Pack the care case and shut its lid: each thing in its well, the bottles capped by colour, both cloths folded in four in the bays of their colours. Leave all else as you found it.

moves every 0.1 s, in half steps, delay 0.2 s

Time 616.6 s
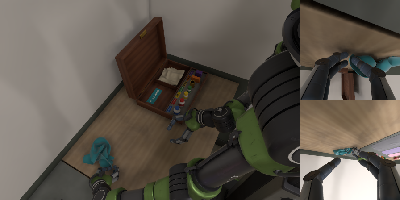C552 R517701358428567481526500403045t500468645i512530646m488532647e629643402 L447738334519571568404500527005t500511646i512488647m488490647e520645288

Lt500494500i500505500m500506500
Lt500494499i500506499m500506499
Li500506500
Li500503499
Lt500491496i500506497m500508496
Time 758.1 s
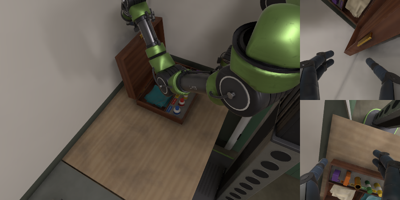C552 R595714456503600506487507401110t500436646i512563647m488563647e657654381 L488640480539571559409540513078t500548645i512453646m488453647e517646385

L490524503486530525500
L489524501485530523500
L488524499485530523500
L487522497487530522500
L487518497487528522500
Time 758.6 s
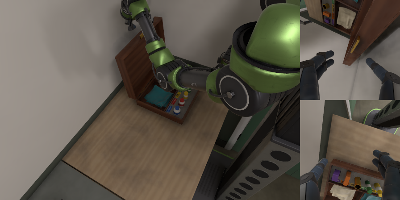C552 R595714456503600506487507401110t500436646i512563647m488563647e657654381 L486646481537582543408527529078t500548645i512453646m488453647e517642389

L487516497487526520500
L490510498492520515500
L494508496494514510500
L498504496496508506500
hold
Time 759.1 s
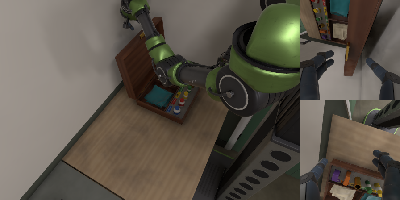C552 R595714456503600506487507401110t500436646i512563647m488563647e657654381 L483651481531591527413516546078t500548645i512453646m488453647e517639392

hold
hold
L502506495
L504516494
L505526493
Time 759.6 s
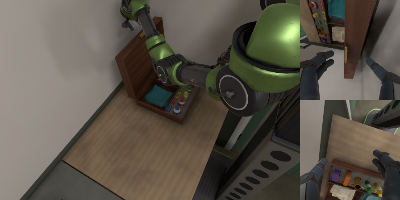C552 R595714456503600506487507401110t500436646i512563647m488563647e657654381 L482652481529593523414514550078t500548645i512453646m488453647e517639392

L506532495500498500500
L508536494
L510538493
L512532492
L515522490499502498500
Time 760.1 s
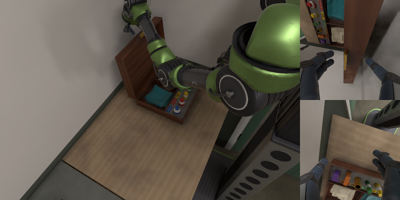C552 R595714456503600506487507401110t500436646i512563647m488563647e657654381 L483659480529593523414514549078t500548645i512453646m488453647e518642390

L521510487496506493500
L526498485495508489500
L528490484494510487500
L529488486494510487500
L527486487494510487500
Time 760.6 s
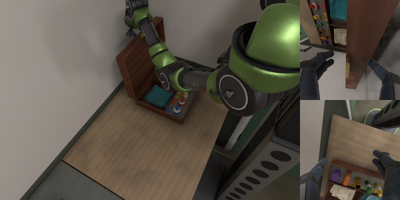C552 R595714456503600506487507401110t500436646i512563647m488563647e657654381 L487662478533592520416519551079t500549645i512453646m488453647e520644388

L523486488494510487500t500498501
L520486490495510489500
L518486491495510489500
L514488493496508491500t500498500
L511492495t500498500
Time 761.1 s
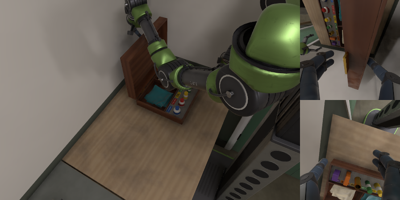C552 R595714456503600506487507401110t500436646i512563647m488563647e657654381 L492660476542590513422528556079t500549646i512453646m488453647e519643390

L507496496498502496500
Lt500498500
hold
L503498496
hold
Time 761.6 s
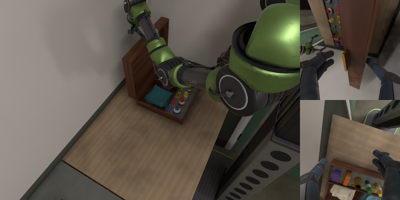C552 R595714456503600506487507401110t500436646i512563647m488563647e657654381 L494659475546588510425532558078t500548646i512453646m488453647e518641391

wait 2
L501500497500502500500t500500499i500505500m500505500
L499502498t500501500
Li500505500m500505500
Li500505500m500505500
Li500505500m500505500
Li500505500m500505500
Li500505500m500505500
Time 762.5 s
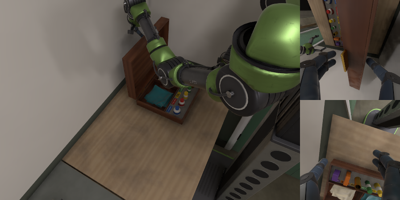C552 R595714456503600506487507401110t500436646i512563647m488563647e657654381 L494659476546588510426533558074t500549646i512458646m488458647e518641391

Li500505500m500505500
Li500505500m500505500
Li500505500m500505500
Li500505500m500505500
Li500505500m500505500
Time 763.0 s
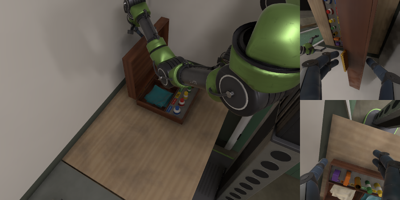C552 R595714456503600506487507401110t500436646i512563647m488563647e657654381 L494659476546588510426532558067t500549646i512465646m488465647e518641391

Li500505500m500505500
Li500505500m500506500
Li500505500m500505500
Li500505500m500505500
Li500505500m500506500
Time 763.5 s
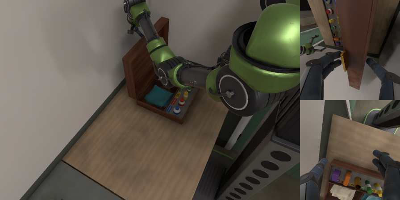C552 R595714456503600506487507401110t500436646i512563647m488563647e657654381 L494659476546588510426532558059t500549646i512473646m488473647e518641391

Li500505500m500506500
Li500505500m500506500
Li500505500m500506500
Li500499500m500506500
Li500499500m500506500
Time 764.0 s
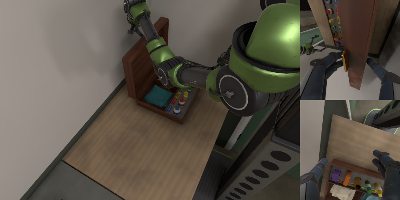C552 R595714456503600506487507401110t500436646i512563647m488563647e657654381 L494659476546588510426532558052t500549646i512480647m488481647e518641391

Li500501500m500501500
Lt500495500i500505499m500503498
Lt500491500i500508498m500506497
L504498496t500489500i500508498m500508497
L512498492502500504500
L522498487505500506500t500488500i500508498
L538498477509500513500
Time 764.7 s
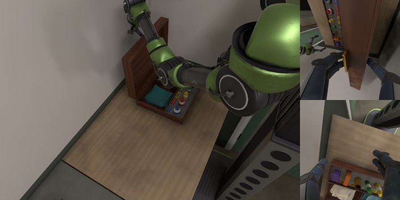C552 R595714456503600506487506401110t500436646i512563647m488563647e657654381 L494659476546588510426532558048t500549646i512482647m488486647e518641391

L550500471511500517500
L557502467510502520500
L557502467510502520500
L557506467512500519500
L557508467513500521500
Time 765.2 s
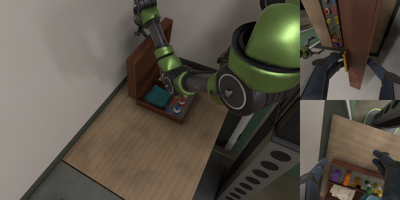C552 R595714456503600506487506401110t500436646i512563647m488563647e657654380 L501659471537592515423521560047t500549646i512482647m488486647e525650386

L556512465513500521500
L556514465511502521500
L556516465510500520500
L555518468510500520500
L555520468512500519500
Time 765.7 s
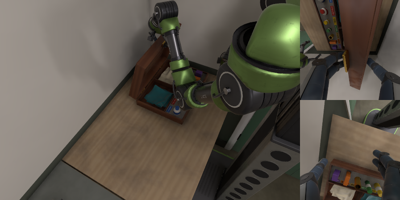C552 R595714456503600506487506401110t500436646i512563647m488563647e657654381 L513661465522595524421503561047t500549646i512482647m488486647e536661376

L554522469513502521500
L554524469513502521500
L552526470512500519500
L550528471512500519500
L550530471510500520500
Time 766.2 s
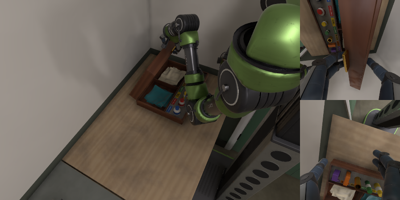C552 R595714456503600506487506401110t500436646i512563647m488563647e657654381 L523665459508595531422487561047t500549646i512482647m488486647e546670363

L550532471511500521500
L549534473511500521500
L547536472513502521500
L545536473512502519500
L540536478511502517500
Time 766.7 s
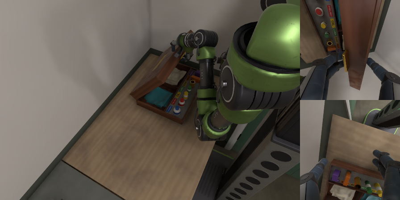C552 R595714456503600506487507401110t500436646i512563647m488563647e657654381 L535673452492591540425468558047t500548646i512482647m488486647e553675348

L533530481510500515500
L524524486505500511500
L517516489504500507500
L511508495
hold
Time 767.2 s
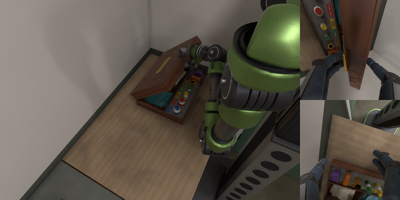C552 R595714455503600506487507401110t500436646i512563647m488563647e657654381 L542680448480586547431454555047t500548646i512482647m488486647e555678335

hold
hold
Lt500491500i500496500m500508497
hold
hold
Li500496499m500510496
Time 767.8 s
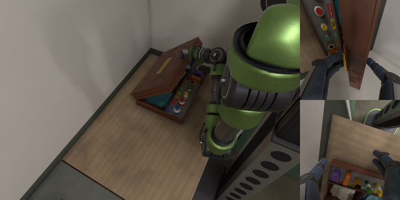C552 R595714455503600506487507401110t500436646i512563647m488563647e657654381 L543681447479585548431452555048t500548646i512481647m488485647e555678333

Li500495500
Li500494501
Li500494501
hold
hold
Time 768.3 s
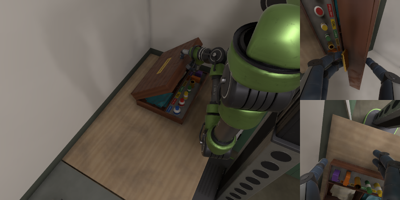C552 R595714455503600506487507401110t500436646i512563647m488563647e657654381 L543681447479585548431452555050t500547646i512474647m488484647e555678334

L504504496501500502500
L510510493503500505500
L521522487507500510500
L528534484510500515500
L532540479511502517500
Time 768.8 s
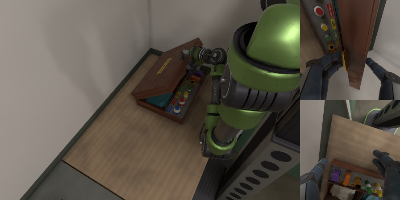C552 R595714455503600506487507401110t500436646i512563647m488563647e657654381 L544682447478585548432452555052t500547646i512470648m488484647e555678333

L532544479512502519500
L531546482511500517500
L530546483511500517500
L528548484509500518500
L528548484510500520500
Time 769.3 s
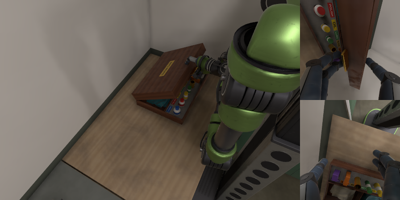C552 R595714455503600506487507401110t500436646i512563647m488563647e657654381 L550690444468577555439439551052t500547646i512470648m488484647e553678324

L526550485511500517500
L524550486511500517500
L522550487511500517500
L521552487509500518500
L519552488509500518500
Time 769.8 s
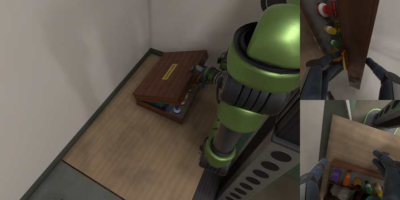C552 R595714455503600506487507401110t500436646i512563647m488563647e657654381 L555701441457567560449427545052t500546646i512470648m488484647e552678321

L517554489511500517500
L515554490511500517500
L515556490511500517500
L512550492508500516500
L511544495507500514500
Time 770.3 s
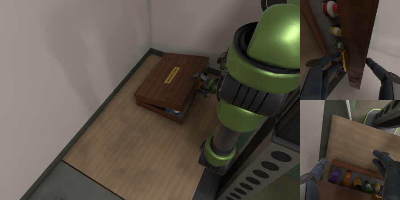C552 R595714455503600506487507401110t500436646i512563647m488563647e657654381 L559713438448555565460417539052t500546646i512470648m488484648e552678322

L507532496505500511500
L504522496504500507500
L504512498
L502504499
hold
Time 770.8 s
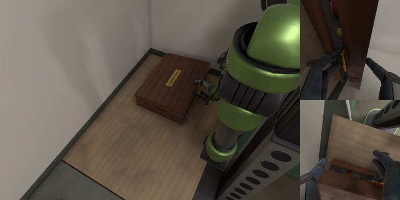C552 R595714455503600506487507401110t500436646i512563647m488563647e657654381 L561721437443546568469411534052t500546646i512470648m488484648e555678326

hold
L502502499
L502506499503500501500
L501510497504500503500
L501512497502500504500
L501514497502500504500
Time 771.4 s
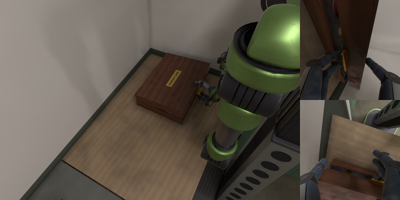C552 R595714455503600506487507401110t500436646i512563647m488563647e657654381 L561723437442544569470410533052t500546646i512470648m488484648e555678327

L501514497502500504500
L501514497502500504500
L502512499502500504500
L502514499502500504500i500494500
L502514499504500503500i500492501
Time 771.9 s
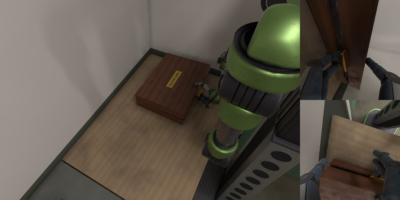C552 R595714455503600506487507401110t500436646i512563647m488563647e657654381 L561726437441541569473409531051t500546646i512473647m488484648e557678329

L500498500500500500500i500492501
L497494499500500500500i500493501
hold
L499498498i500492501
hold
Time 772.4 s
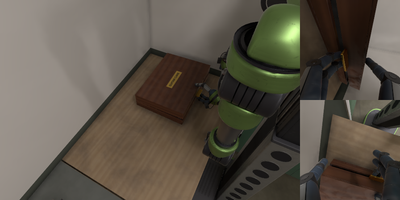C552 R595714455503600506487507401110t500436646i512563647m488563647e657654381 L561726437440540569475408531050t500546646i512474646m488483648e557678330

hold
L499500498503502501500t500509500i500492501m500501500
Lt500511499m500501500
Lt500511499m500501500
Lt500507500m500501500
Lt500502500
Lt500499501
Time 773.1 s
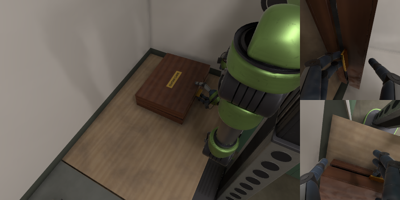C552 R595714455503600506487507401110t500436646i512563647m488563647e657654381 L562726437440539570475408530062t500556645i512472646m488482648e557678330

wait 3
L500500500
L504500498
hold
L504502498
L504504498
L504506498t500499500i500498501
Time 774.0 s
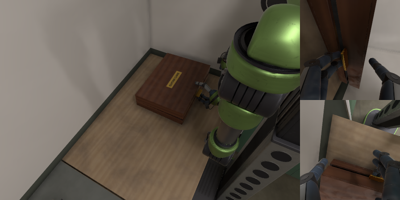C552 R595714455503600506487507401110t500436646i512563647m488563647e657654381 L562726437440539570475408530063t500556646i512471646m488481649e557678330

L499500498
hold
hold
hold
hold
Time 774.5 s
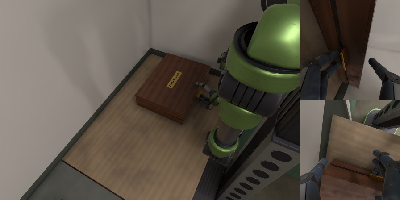C552 R595714455503600506487507401110t500436646i512563647m488563647e657654381 L562727437440539570475408530066t500555646i512465647m488480649e558678330

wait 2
L500502500
L499504498
L499508498
L499508498
L500506500
L500506500
hold
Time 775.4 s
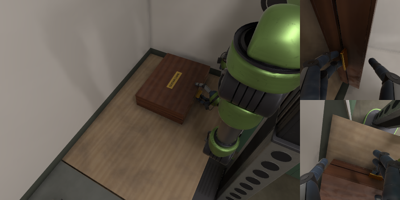C552 R595714455503600506487507401110t500436646i512563647m488563647e657654381 L562728437440538570475408530066t500555646i512465647m488480649e558678331

L499504498
L499504498
L499506498
L500506500
L500506500
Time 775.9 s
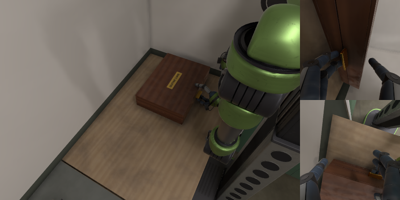C552 R595714455503600506487507401110t500436646i512563647m488563647e657654381 L562729437440538570475408530066t500555646i512465647m488480649e558678332

hold
L499502498
hold
hold
hold
hold
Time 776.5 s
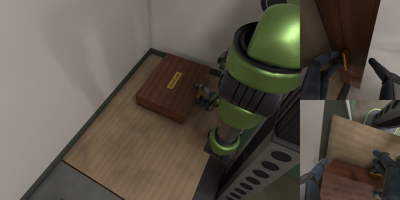C552 R595714455503600506487507401110t500436646i512563647m488563647e657654381 L562730437440538570475408530064t500555646i512465647m488483648e559678332

L498502501
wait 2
Lt500501500
Li500499500
hold
Lt500501499i500499499
L504500496
L513500489
L522498482
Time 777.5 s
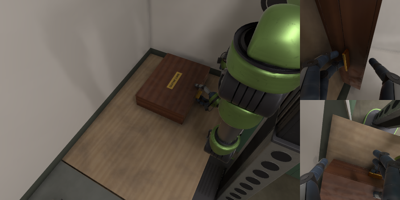C552 R595714455503600506487507401110t500436646i512563647m488563647e657654381 L562730437440538570475408530065t500556646i512464647m488483648e559678333

L530496476
L528490475
L524480477
L514468479
L511462481
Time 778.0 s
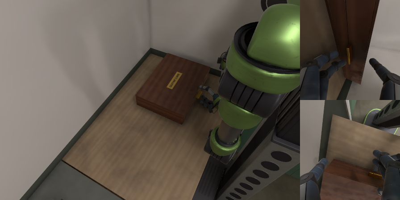C552 R595714455503600506487507401110t500436646i512563647m488563647e657654381 L567730433440538570475408530066t500557645i512464646m488483648e559678332

L507460483
L505464484
L504468489
L502476490
L502484495
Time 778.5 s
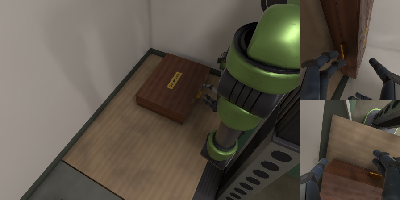C552 R595714455503600506487507401110t500436646i512563647m488563647e657654381 L569722429440539570475408530066t500557645i512464646m488483648e556678327

hold
hold
hold
L496496491499504498500t500490500i500490500m500475499
L491490482496510496500t500498500i500482500m500463498
L487484469494516492500t500509500i500475500m500460498
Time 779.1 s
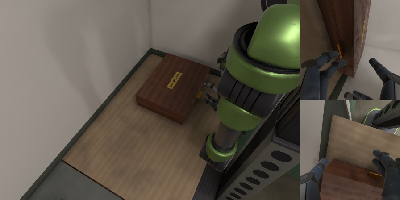C552 R595714455503600506487507401110t500436646i512563647m488563647e657654381 L570719428440539570475408530066t500557645i512464646m488483648e554678325

L484480463493518490500t500520500i500475500m500469499
L482478460492520488500t500520500i500483501m500480500
L481476458492522488500t500512500i500487500m500485499
L481478458490522489500
L481478458492522488500i500497499
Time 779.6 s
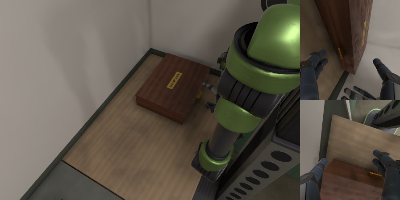C552 R595714455503600506487507401110t500436646i512563647m488563647e657654381 L568716422450545574474411537119t500570646i512433647m488435648e545677315

L483480462493520490500
L486480467493518490500
L489484474495514494500
L493488481497510495500
L497494490498506496500
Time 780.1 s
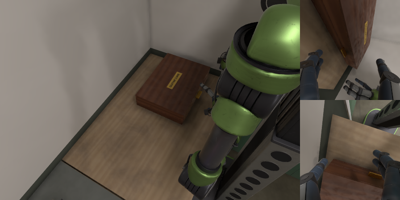C552 R595714455503600506487507401110t500436646i512563647m488563647e657654381 L564712414466554577473416547126t500575646i512427647m488426647e532673301

hold
hold
hold
hold
hold
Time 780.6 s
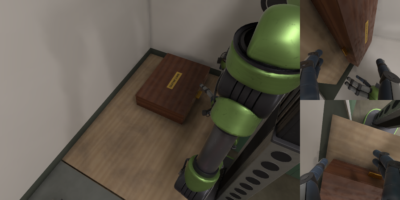C552 R595714455503600506487507401110t500436646i512563647m488563647e657654381 L563710411472556578473417550126t500575646i512426646m488426647e529671297

R500492500e500492500 L499492498e500492500
R500476500e500476500 L500476500e500476500
R500458500e500460500 L500458500e499460498
R500442500e500450500 L500442500e499450498
R500438500e500448500 L500438500e499446498
R500440500e500446500 L500440500e499446498
R500444500e500446500 L500444500e500446500
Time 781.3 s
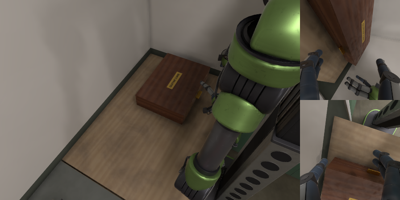C552 R595708455503600506487507401110t500436646i512563647m488563647e657649381 L563704411472556578473417549126t500575646i512426646m488426647e529665296

R500446500e500446500 L500446500e500446500
R500446500e500446500 L500446500e500446500
R500452500e500446500 L500450500e500448500
R500462500e500450500 L500462500e501450502
Re500466500 L500478500
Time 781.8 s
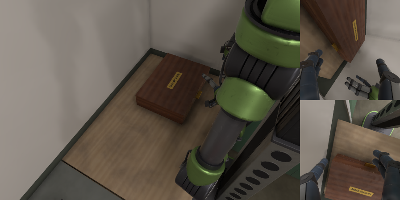C552 R595695455503600506487507401110t500436646i512563647m488563647e657637381 L563691411472556578473417549126t500575646i512426646m488426647e529653296

hold
R500498500
hold
hold
L500500500
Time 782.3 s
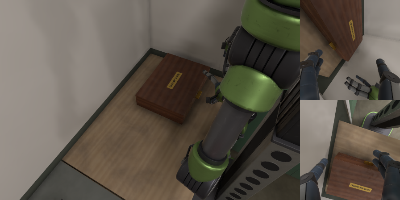C552 R595690455503600506487507401110t500436646i512563647m488563647e657630381 L563687411472556578473417549126t500575646i512426646m488426647e529647297

hold
hold
hold
hold
hold
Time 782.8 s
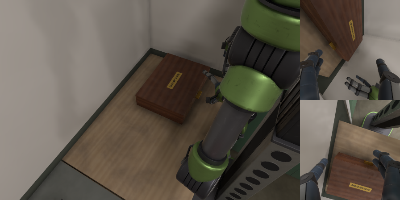C552 R595690455503600506487507401110t500436646i512563647m488563647e657630381 L563687411472556578473417549126t500575646i512426646m488426647e529647297

hold
hold
hold
hold
hold
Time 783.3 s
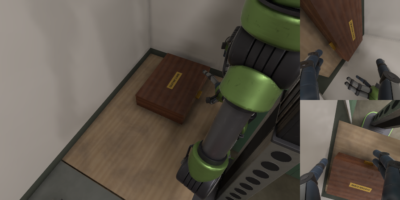C552 R595690455503600506487507401110t500436646i512563647m488563647e657630381 L563687411472556578473417549126t500575646i512426646m488426647e529647297

done
